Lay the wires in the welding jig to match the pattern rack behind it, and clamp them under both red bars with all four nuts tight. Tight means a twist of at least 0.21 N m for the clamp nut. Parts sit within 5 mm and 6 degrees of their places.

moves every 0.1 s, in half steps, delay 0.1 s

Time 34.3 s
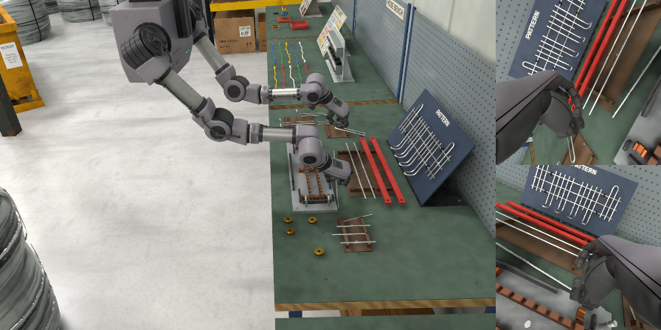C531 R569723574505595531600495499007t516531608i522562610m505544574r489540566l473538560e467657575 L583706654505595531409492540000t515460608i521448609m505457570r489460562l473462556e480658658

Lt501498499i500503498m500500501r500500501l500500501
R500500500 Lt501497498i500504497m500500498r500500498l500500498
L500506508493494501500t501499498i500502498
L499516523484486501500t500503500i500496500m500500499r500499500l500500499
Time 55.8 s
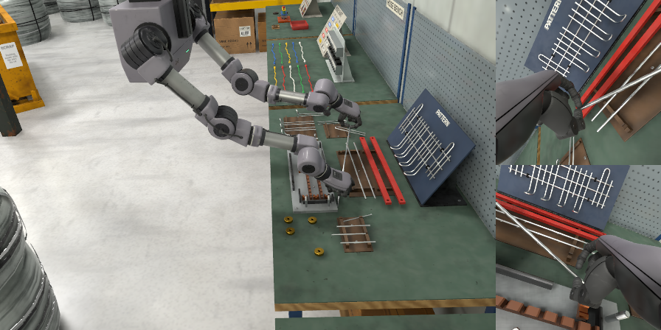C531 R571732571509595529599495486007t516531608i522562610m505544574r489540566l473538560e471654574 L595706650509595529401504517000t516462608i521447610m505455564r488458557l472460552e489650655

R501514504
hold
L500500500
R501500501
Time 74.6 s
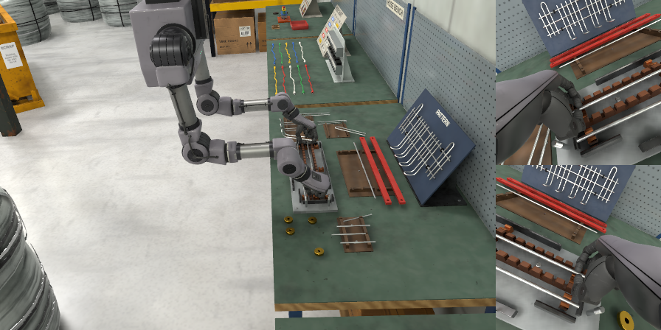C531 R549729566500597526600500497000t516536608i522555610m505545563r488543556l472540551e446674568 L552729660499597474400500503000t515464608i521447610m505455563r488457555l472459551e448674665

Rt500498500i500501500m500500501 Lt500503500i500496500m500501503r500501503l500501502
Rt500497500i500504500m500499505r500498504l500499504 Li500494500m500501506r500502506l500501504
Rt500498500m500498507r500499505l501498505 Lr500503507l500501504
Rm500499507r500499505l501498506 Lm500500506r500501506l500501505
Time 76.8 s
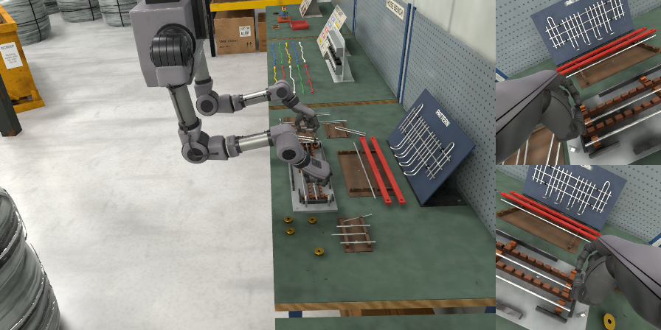C531 R549716565500597526600500497005t515532608i522560610m505544574r489540566l473538559e445673569 L552716660499596474400500503004t515467608i522440610m505457574r489460566l473462560e448674664

B509500500
B523500500
B533500500
B533501500
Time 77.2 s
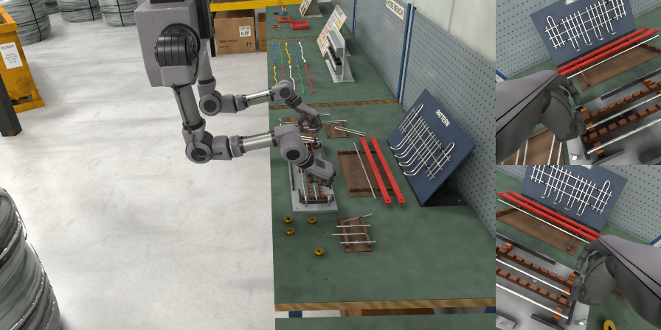C531 R557716565501597526600500497005t515532608i522560610m505544574r489540566l473538559e453674569 L560716660499596474400500503004t515467608i522440610m505457574r489460566l473462560e456674664

B520501500
hold
hold
hold
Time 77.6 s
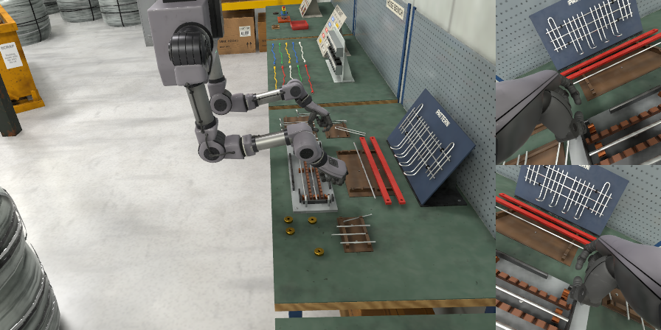C531 R562716565500597526600501497005t515532608i522560610m505544574r489540566l473538559e459674569 L565716660499596474400500503004t515467608i522440610m505457574r489460566l473462560e461674664

hold
hold
hold
R516500491499500496500 L515500508499500496500
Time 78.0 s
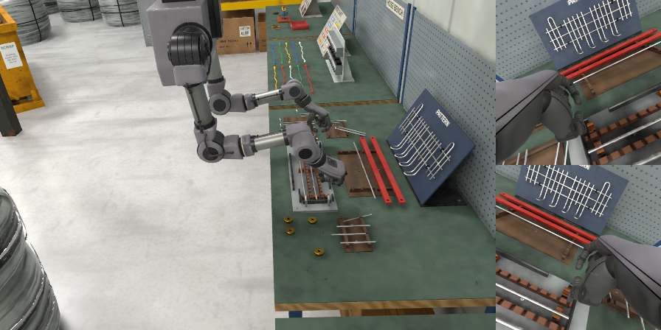C531 R562716565500597526600500497005t515532608i522560610m505544574r489540566l473538559e458673569 L565716660499596474400500503004t515467608i522440610m505457574r489460566l473462560e461674664

R533500480499500490500 L535500517500500492500
R554498469499500484500 L556498528501500486500
R565500464499500482500 L568500529501500480500
R583500466499500476500 L587500529498500474500
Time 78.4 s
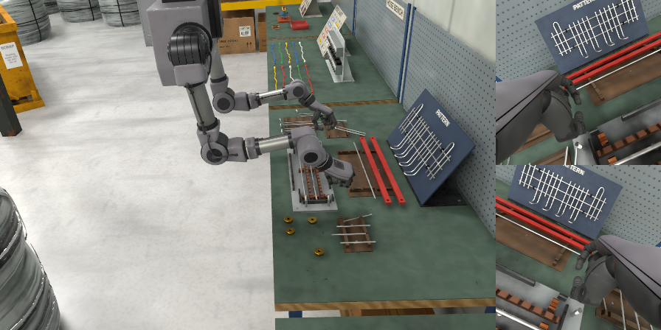C531 R572716560510596525600491497005t515532608i522560610m505544574r489540566l473538559e464673562 L576716665508596474401510503004t515467608i522440610m505457574r489460566l473462560e467673670

R597500470500500470500 L600500522498500472500
R604500483498500469500 L604500510500498470500
R602504495500500470500 L602504495500498470500
R582516503499500476500 L581516490498500474500
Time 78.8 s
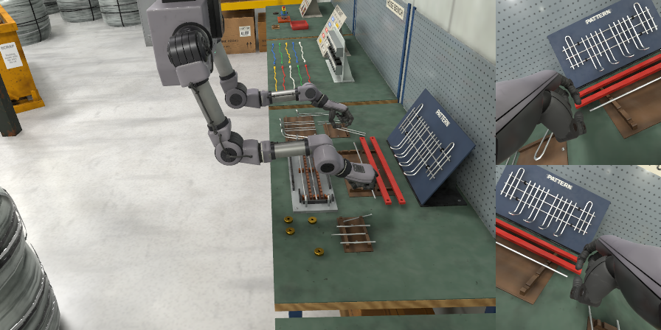C531 R594716556529592525596471498005t515532608i522560610m505544574r489540566l473538559e478670558 L598716667528592473404529503004t515467608i522440610m505457574r489460566l473462560e482670672

R556530505499502482500 L556530489499500482500
R524542505 L523542495
R506544503 L506542497
R500526500 L500526500
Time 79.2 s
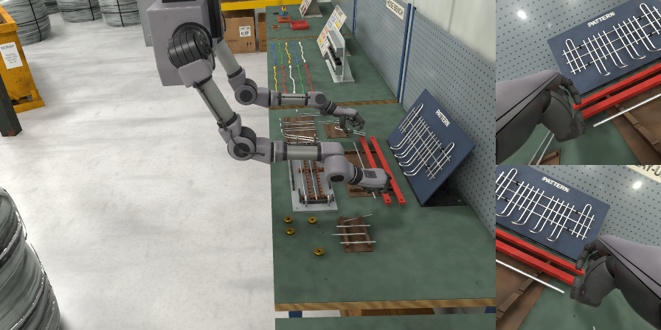C531 R602723557536590525593463497005t515532608i522560610m505544574r489540566l473538559e486667558 L605723666535590473407537503004t515467608i522440610m505457574r489460566l473462560e489667672

L500510500
R500502500
hold
R498502504 L499502496
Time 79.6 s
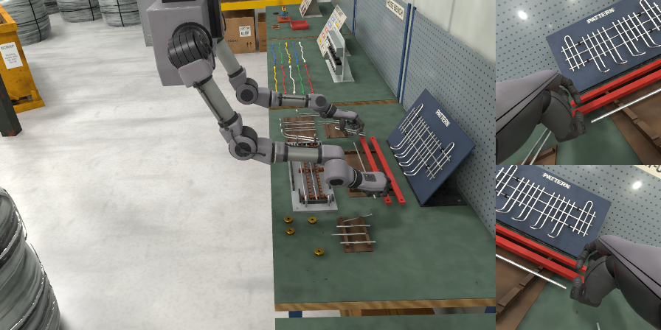C531 R602725557537590525593463497005t515532608i522560610m505544574r489540566l473538559e486667558 L606725666535590473407537503004t515467608i522440610m505457574r489460566l473462560e490667672

R498510515 L498510483
R499522528 L497522467
R499530534 L497530465
R499536531 L497536467
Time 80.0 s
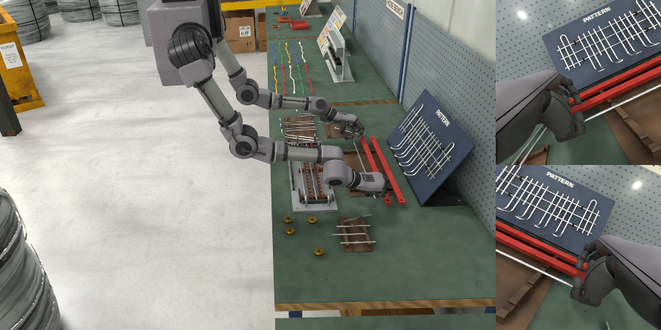C531 R602729561537590525593463497005t515532608i522560610m505544574r489540566l473538559e487666562 L605729661535590473407537503004t515467608i522440610m505457574r489460566l473462560e491666669

R498532518 L499530482
R500522506 L500522492
R500516500 L500516500
R500512500 L499512501
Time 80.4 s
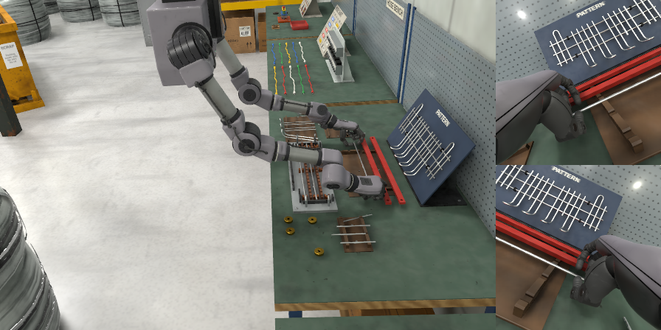C531 R602734564537590525593463497005t515532608i522560610m505544574r489540566l473538559e490665562 L605734658535590473407537503004t515467608i522440610m505457574r489460566l473462560e493665667

R500508500 L501508501
hold
hold
hold
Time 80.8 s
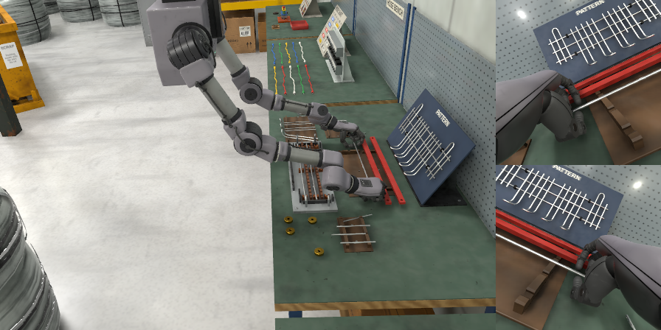C531 R602735564537590525593463497005t515532608i522560610m505544574r489540566l473538559e490665562 L605735659535590473407537503004t515467608i522440610m505457574r489460566l473462560e494665668

Rt500504500i500497500 Lt500497501i499504500
Rt500505500i500495500 Lt500495501i499505500
Rt500505500 Lt500495500i499505500
Rt500504500i500495500 Lt500496500i499505500
Rt500498500i500495500 Lt500502500i499505500
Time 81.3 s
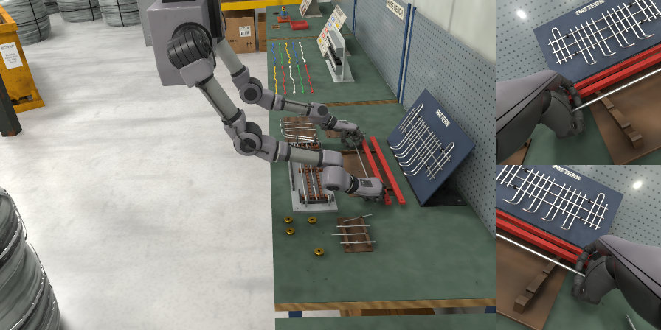C531 R602735564537590525593463497000t515537609i522556610m505544574r489540566l473538559e490665562 L605735659535590473407537503000t515463609i522445610m505457574r489460566l473462560e494665668

Rt500499499i500499499 L500498500t501500499i500502499
Rt501503497i500497497m500500498r500500499l500500499 Lt501497497i500503497m500500499r500500498l500500498
Rt501507496i500496496m500500497r500500497l500500497 Lt501492496i500504496m500500497r500500497
Rm500500497 Ll500500497
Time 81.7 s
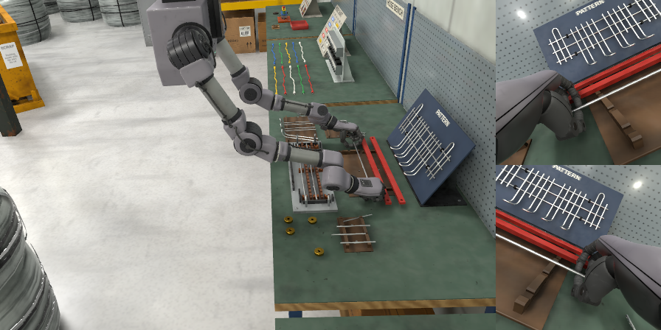C531 R602735564537590525593463497000t516537607i522554609m505544573r489540564l473538558e490665562 L605735659535590473407537503000t516464608i521446609m505457573r489460564l473462558e494665668

Rt501506498i500495498m500500497r500500497 L500500500i500505497m500500497r500500497
Rm500500497r500500497l500500498 Lm500500497r500500497l500500498
Rm500500497l500500498 Lm500500497l500500498
Ri500494497m500500497r500500497l500500498 Lm500500497r500500497l500500498
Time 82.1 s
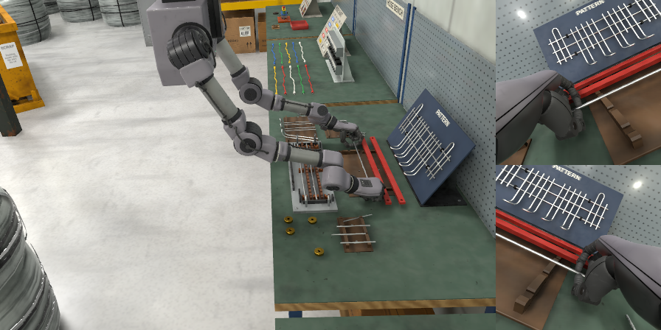C531 R602735564537590525593463497000t516537608i521554609m505544569r489540561l473538555e490665562 L605735658535590473407537503000t515463608i521446609m505457569r489460561l473462556e494665668

R500496500m500500497r500501497l500501498 L500496500
R500488500 L500488500m500500497r500499497l500499498
R500474500t500506498m500500497r500501498l500501498 L500474500
R500462500 L500462500
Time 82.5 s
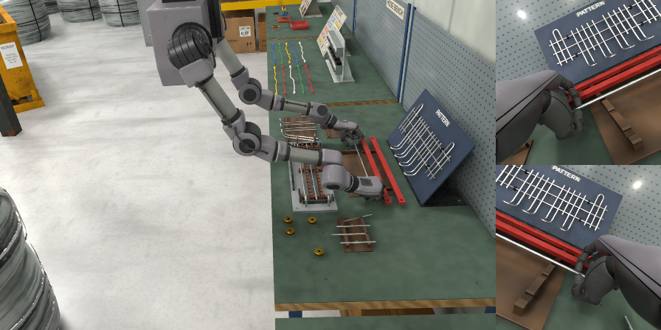C531 R602733564537590525593463497000t516537608i521553609m505544566r488541558l473539553e489666563 L605732658535590473407537503000t515463608i521446609m505457565r488459558l473461553e492666667

R499446501 L497446500m500499498r500499498l500499498
R493430501m500501498r500501499l500501499 L492432500
R473432500501500507500 L473434500500500506500
R443454501501500516500 L445454502501500516500
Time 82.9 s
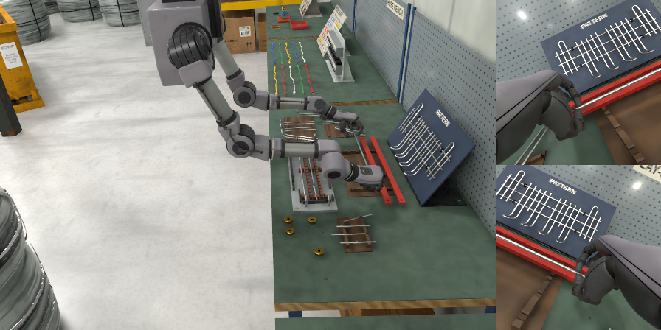C531 R599719564535590525594465497000t515537608i521554609m505545563r488542556l472540551e482669564 L602719659534590473407536503000t515463608i521447609m505456564r488458556l472460551e485669666

R416476504501500521500 L416474504502502523500
R399492506500498527500 L398490505500502527500
R391498506502498528500 L391500506500500530500
R389502504503500530500 L391502503500500530500
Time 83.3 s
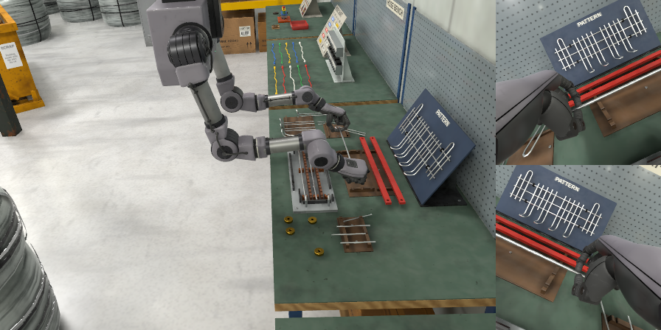C531 R578716565519595525598482496000t515537608i521554609m505545563r488542556l472540551e466673567 L581716659517595474402518503000t515463608i521447609m505456563r488458556l472460551e469673664

R399508503502500528500 L399506503500502527500
R414514504501498524500 L414514504501502524500
R438526503501498518500 L438526503501502518500
R472538502 L470538500
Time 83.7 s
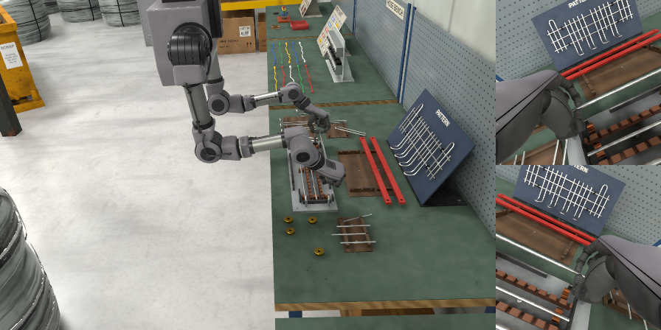C531 R559719565502597526600499496000t515537608i521554609m505545563r488542556l472540551e455674569 L562719660501597474400502503000t515463608i521447609m505456563r488458556l472460551e458674663

R494536500 L494536500
hold
R500504500 L500504500
hold
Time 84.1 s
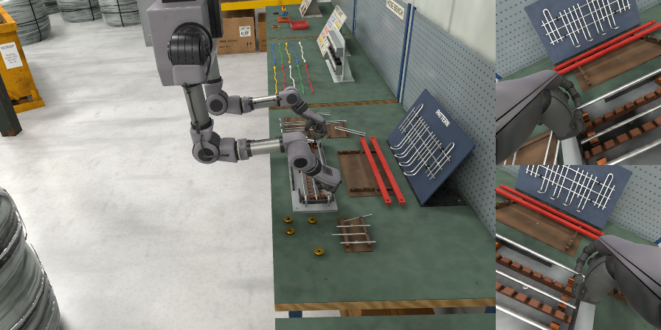C531 R558724565501597526600500496000t515537608i521554609m505545563r488542556l472540551e454674568 L562723660500597474400500503000t515463608i521446609m505456563r488458556l472460551e458674664

hold
R501510501 L501510501
R503518500 L503520500
R503518500 L503520500
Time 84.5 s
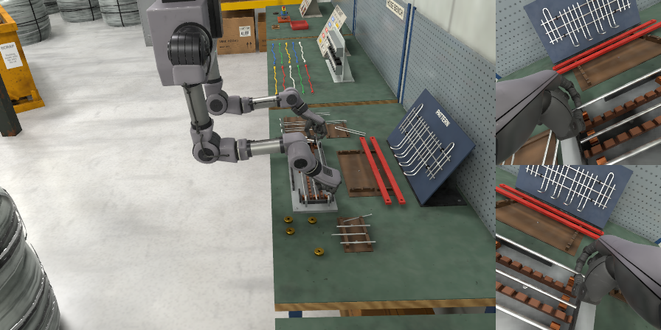C531 R559726565501597526600500496000t515537608i521554609m505545563r488542556l472540551e455674568 L562726660499597474400500503000t515463608i521446609m505456563r488458556l472460551e458674664

R501514499 L500514500
R500508500 L500508500
Rt501505498i500496498r500501500 Lt500496499i500504498r500499500
Rt500502499i500499499r500501500 Lt500499499i500502499
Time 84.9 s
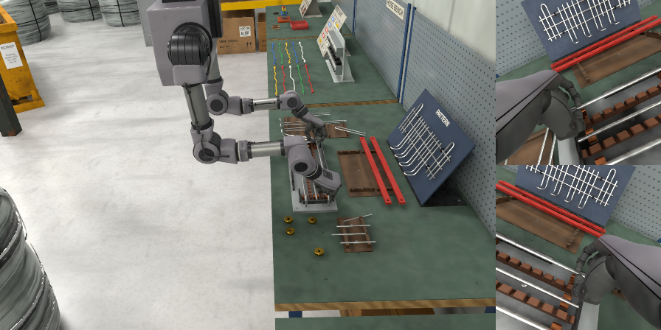C531 R559728565501597526600500496000t515537608i521554609m505545563r488543556l472540551e455674568 L562728660499597474400500503000t515463608i521446609m505456563r488458556l472460551e458674665

Rt500499500i500501500r500499500 Lt500501500i500499500r500501500
Rr500499500 Lr500501500
Rt500499500 Lt500501500i500499500
Rt500499500i500501500 Li500499500
Rt500497500i500504500m500499505r500499504l500499503 Lt500502500i500496500m500500502r500500502l500501502
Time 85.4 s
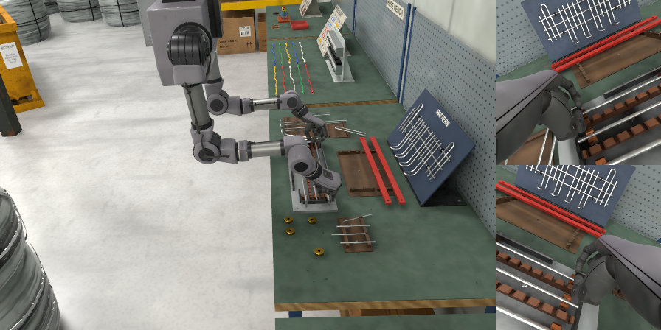C531 R559727565501597526600500496000t515536608i522555609m505545563r488542556l472540551e455674568 L562728660500597474400500503000t515465608i522445609m505456563r488459556l472460551e458674665

Rt500498500m500498507r500499505l500499504 Lt500501500m500501506r500501505l500501504
Rm500499509r500499505l500499505 Lm500501507r500501507l500501505
Rm500500506r500499506l500499505 Lm500501507r500502506l500501505
Rm500501504 Lm500500505r500500505l500501504
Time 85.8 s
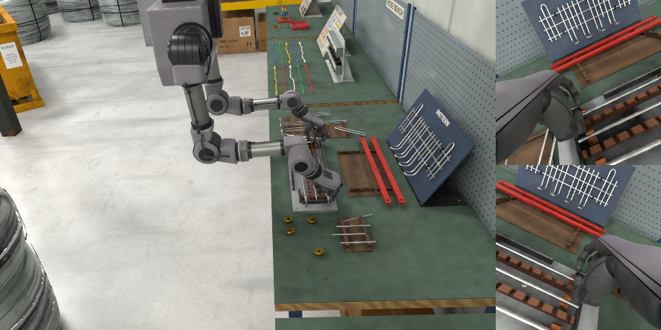C531 R559727565501597526600500497002t515534608i522559609m505543572r489540562l473538557e455674568 L562728660499597474400500503002t515466608i522441609m505457571r489460562l473462556e458674665

Rm500500502l500499503 Lr500500503
Rm500500502r500500502
Rr500500501 Lm500500501r500500501l500500501
hold
L500496500
R500498500 L500480500
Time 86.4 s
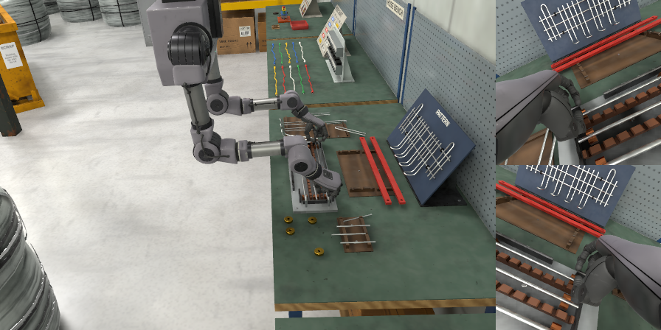C531 R559727565501597526600500497002t515534608i522559609m505543574r489540566l473537560e455674568 L562728660499597474400500503002t515466608i522441609m505457574r489460566l473462559e458674665

R500494500 L499462501
R500492500 L497444511501496501500
R500492500 L496434525504494502500
R500492500 L492440556507486502500
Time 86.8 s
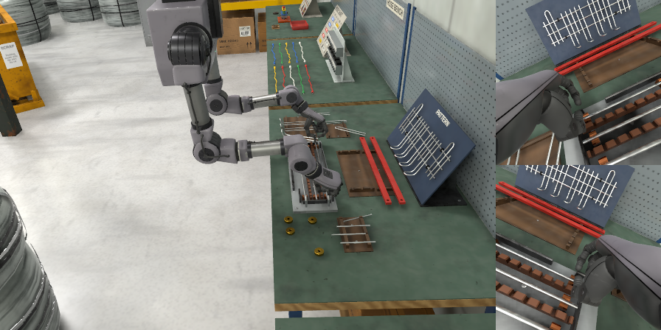C531 R559726565501597526600500497002t515534608i522559609m505543574r489540566l473537560e455674568 L561718662500597475400500501002t515466608i522441609m505457574r489460566l473462560e457674665

R500492500 L488448587511480503500
R499492501 L483454606511476503500
R499488501t500498500i500502500 L485454607511474503500
R500484500 L485456604513474505500
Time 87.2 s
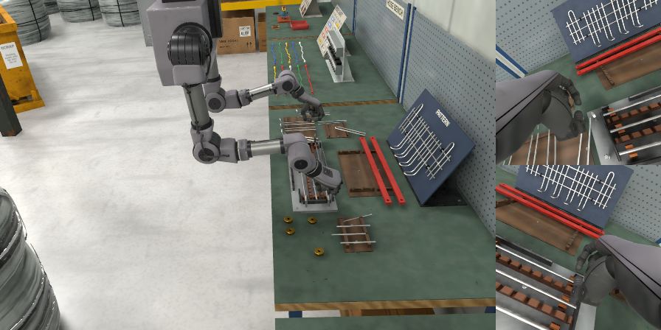C531 R559724565501597526600500497002t515534608i522559609m505543574r489540566l473537560e455674568 L558707680501598482401499487002t515466608i522441609m505457574r489460566l473462560e454674680

R500482500 L483456606514474503500
R501480501 L485456607514476503500
R499480501 L485458604514476503500
R500480500 L486460597513476502500
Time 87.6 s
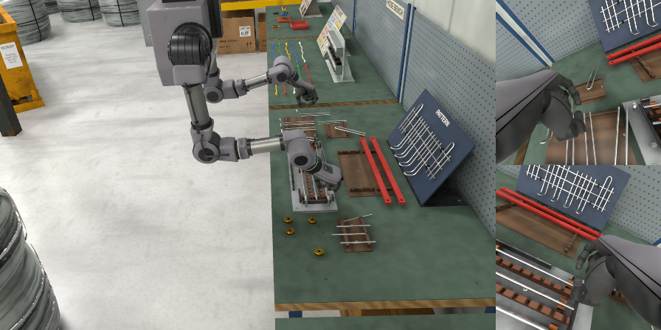C531 R559720565501597526600500497005t515532608i522561609m505543574r489540566l473537560e455674568 L555698703501600492405498468002t515466608i522441609m505457574r489460566l473462560e452669702

R500480500 L487462586510478502500
R500484500 L489470570508484503500
R501484501 L492476553507488502500
L496488528504492502500
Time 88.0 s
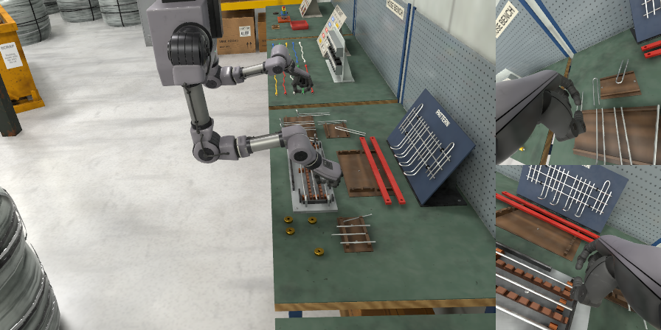C531 R559716565501597526600500497005t515532608i522561609m505543574r489540566l473537560e455674569 L552690721500600499411500455002t515466608i522441609m505457574r489460566l473462560e450660719

hold
R500500497
hold
B500500501
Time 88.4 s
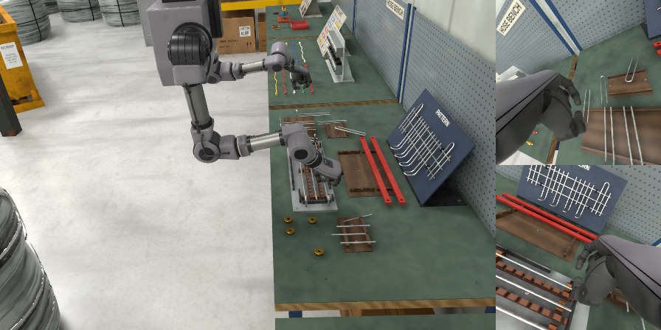C531 R559716565501597526600500497005t515532608i522561609m505543574r489540566l473537560e455674569 L552690723500600500412500453002t515466608i522441609m505457574r489460566l473462560e450659720

L500500500 B500500511
B500500528
B500500542
B501500546
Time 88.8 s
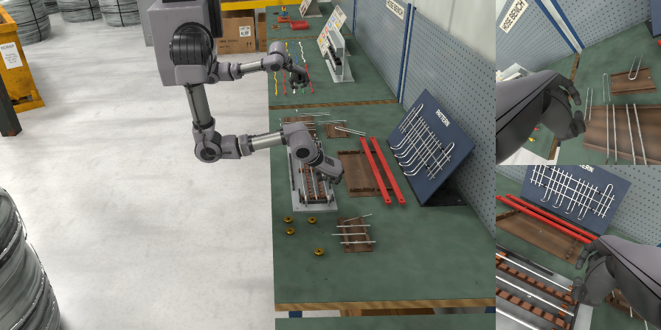C531 R561716571500597526600500502005t515532608i522561609m505543574r489540566l473537560e458674570 L546690728500600500415500448002t515466608i522441609m505457574r489460566l473462560e443659720

B501500537
B500500519
hold
hold
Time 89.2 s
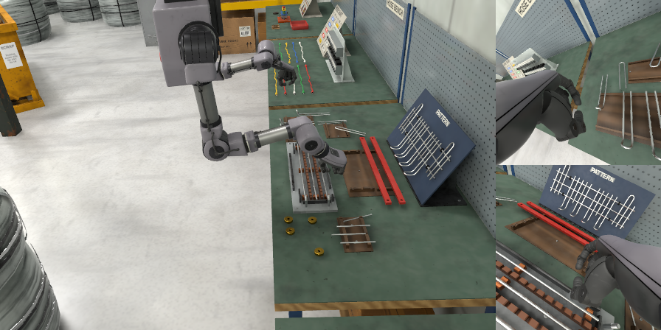C531 R565716582497597526599500511005t515532608i522561609m505543574r489540566l473537560e462674571 L536690737500600500419500441002t515466608i522441609m505457574r489460566l473462560e435659720

hold
hold
hold
R502500482497490500500
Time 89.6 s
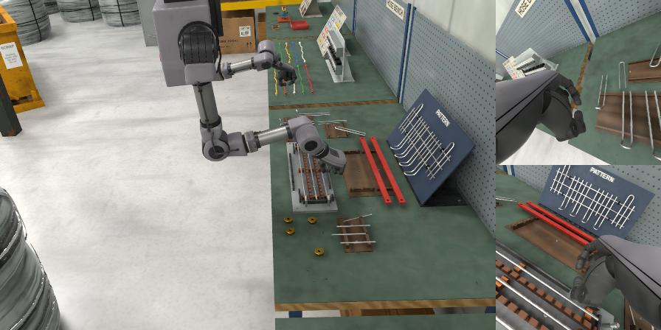C531 R565716582497597526599500510005t515532608i522561609m505543574r489540566l473537560e462674571 L536690737500600500419500441002t515466608i522441609m505457574r489460566l473462560e436659720

R507500461494478497500
R512498437492466497500
R513500423490458495500
R515500404487448495500
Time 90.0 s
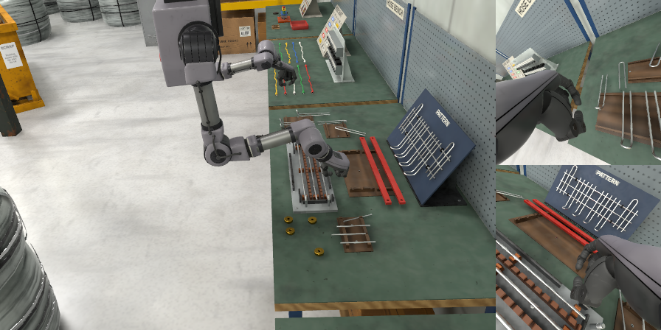C531 R566716572495598520596499529005t515532608i522561609m505543574r489540566l473537560e466673554 L536690737500600500419500441002t515466608i522441609m505457574r489460566l473462560e436659720

R517500392486440494500
R519498385486436494500
R517498389486440494500
R517498389486440494500
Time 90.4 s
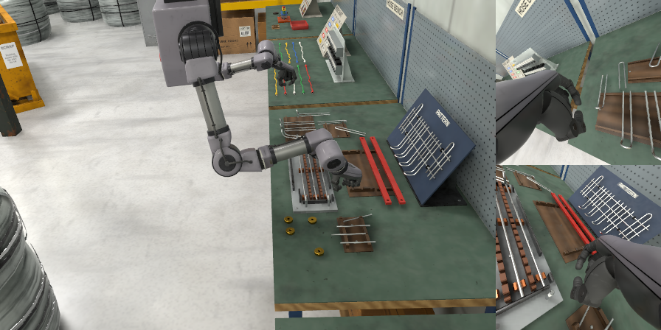C531 R570716549493600507575500567005t515532608i522561609m505543574r489540566l473537560e478665529 L536690737500600500419500441002t515466608i522441609m505457574r489460566l473462560e436659720

R515500390486440494500
R513504406487448495500
R510512428490458495500
R506526459493476498500
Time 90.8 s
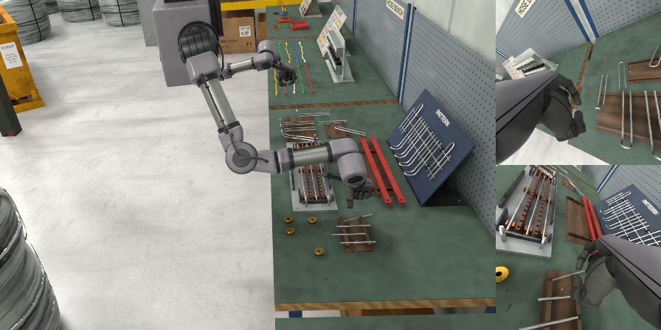C531 R573716527497600496542505590005t515532608i522561609m505543574r489540566l473537560e490657521 L536690737500600500419500441002t515466608i522441609m505457574r489460566l473462560e436659720

R502534485497490500500
R499526499
hold
hold
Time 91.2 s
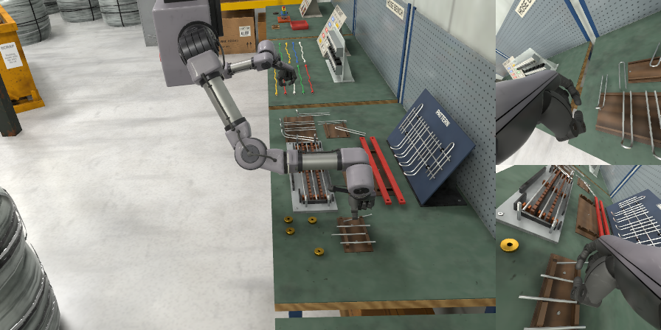C531 R574722523498600494535506593005t515532608i522561609m505543574r489540566l473537560e493657522 L536690737500600500419500441002t515466608i522441609m505457574r489460566l473462560e436659720

hold
R500518500
R500536500
R499544501
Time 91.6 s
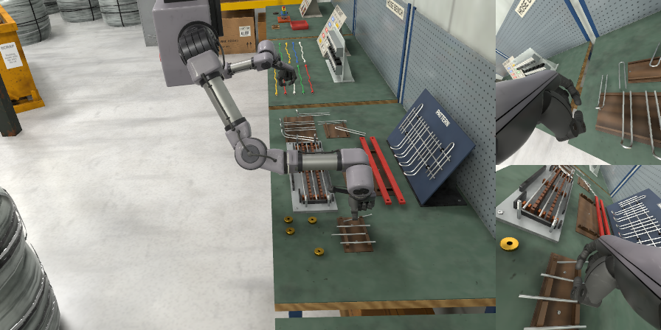C531 R574724523498600494535506593005t515532608i522561609m505543574r489540566l473537560e495657524 L536690737500600500419500441002t515466608i522441609m505457574r489460566l473462560e436659720

R497542500
R499534499
R501522499
R500514500
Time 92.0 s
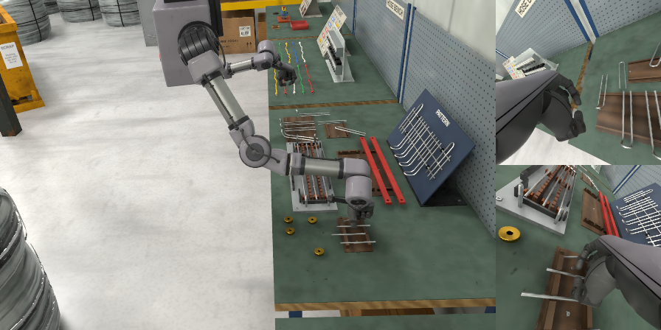C531 R574732523498600494535506593005t515532608i522561609m505543574r489540566l473537560e498657527 L536690737500600500419500441002t515466608i522441609m505457574r489460566l473462560e436659720

R500512500
hold
hold
hold
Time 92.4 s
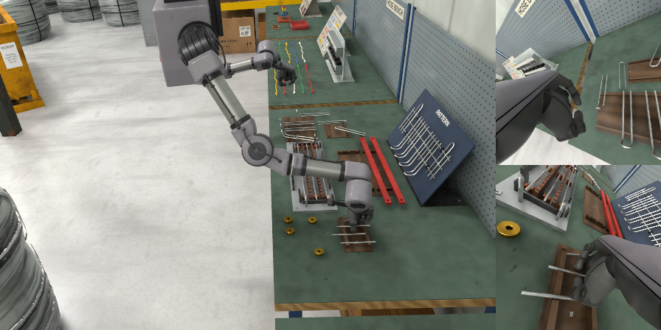C531 R574734523498600494535506593005t515532608i522561609m505543574r489540566l473537560e498656527 L536690737500600500419500441002t515466608i522441609m505457574r489460566l473462560e436659720

hold
Rt501504500i500497500
Rt501506500i500495500
hold
Ri500495500
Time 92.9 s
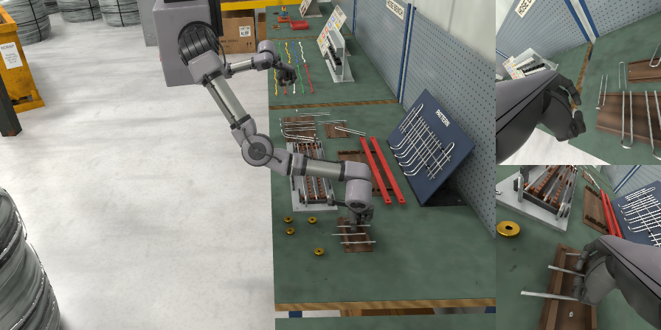C531 R574734523498600494535506593000t516536608i522557609m505543574r489540566l473537560e498657527 L536690737500600500419500441002t515466608i522441609m505457574r489460566l473462560e436659720

Rt500502500i500495500
Rt500502500i500495500
Rt500503500i500498500
Rt500500499i500499499
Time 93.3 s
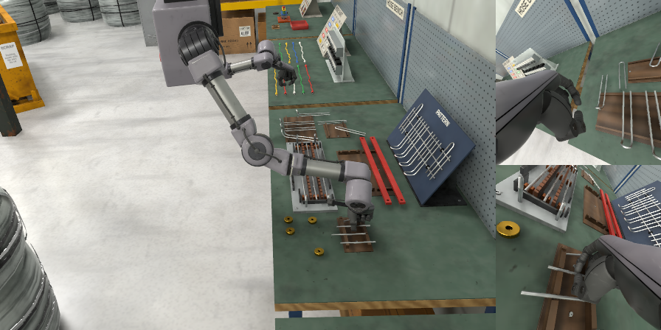C531 R574734523498600494535506593000t516538609i521553610m505543574r489540566l473537560e498657527 L536690737500600500419500441002t515466608i522441609m505457574r489460566l473462560e436659720

R499502499t500503497i500497497m500500497r500500498l500500498
Rt500503498i500496497r500500497
Rm500500497l500500497
Rm500500497r500500497
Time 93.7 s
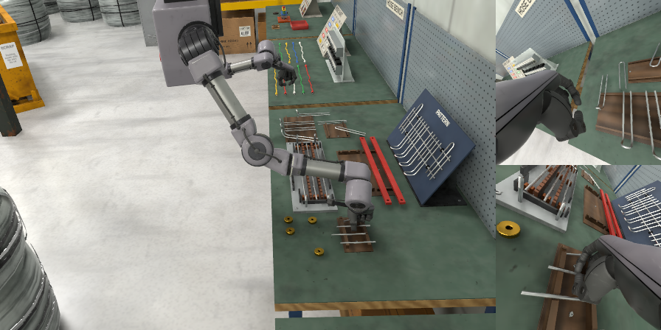C531 R574734523498600494535506593000t515539607i521553609m505544572r489540563l473538558e498657527 L536690737500600500419500441002t515466608i522441609m505457574r489460566l473462560e436659720

Ri500495498m500500497r500500497l500500498
Rm500500497l500500498
Rm500500497r500500497l500500498
R499496499
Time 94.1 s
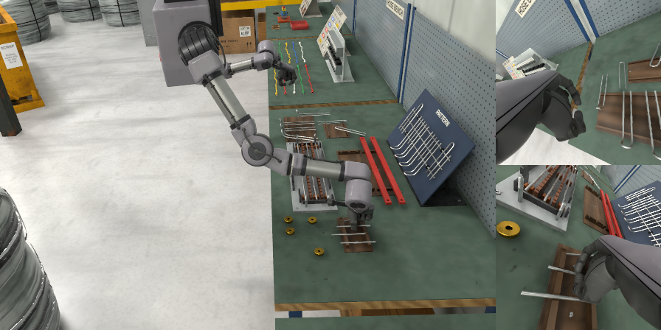C531 R574734523498600494535506593000t515539608i521552610m505544568r489540560l473538555e498657527 L536690737500600500419500441002t515466608i522441609m505457574r489460566l473462560e436659720

R499486499t501503499m500500497r500501498l500501498
R501472499
R503458500
R498444504t501502499i500497498m500501500r500501499l500501499
